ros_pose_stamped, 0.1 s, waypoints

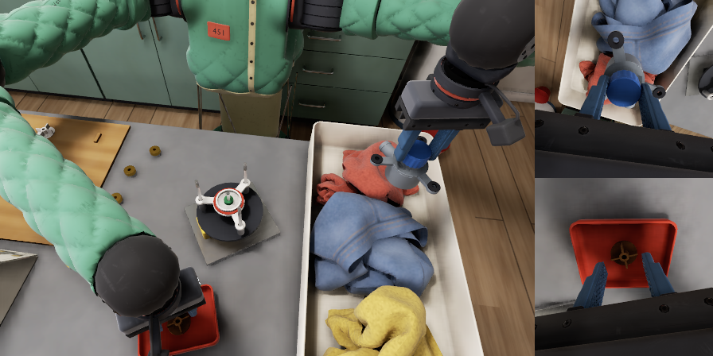R 892 26 888, 0 -1 -100, 53 -85 0, 47. L 648 378 1079, -1 0 -100, 17 -99 0, 40. Base. Camera 1002 172 1470, -57 -4 -82, -11 99 3
right_pose: {position: {x: 0.8918, y: 0.0260, z: 0.8878}, orientation: {x: 0.962, y: 0.274, z: -0.002, w: 0.002}}
right_gripper: {position: 0.0469}
left_pose: {position: {x: 0.6479, y: 0.3782, z: 1.0787}, orientation: {x: 0.996, y: 0.086, z: -0.003, w: 0.000}}
left_gripper: {position: 0.0400}
base: {forward: 0.0000, left: 0.0000, turn_left: 0.000}

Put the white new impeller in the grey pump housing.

right_pose: {position: {x: 0.8758, y: 0.0075, z: 0.9139}, orientation: {x: 0.961, y: 0.277, z: 0.000, w: 0.003}}
right_gripper: {position: 0.0509}
left_pose: {position: {x: 0.6474, y: 0.3781, z: 1.0791}, orientation: {x: 0.996, y: 0.086, z: -0.002, w: -0.001}}
left_gripper: {position: 0.0301}
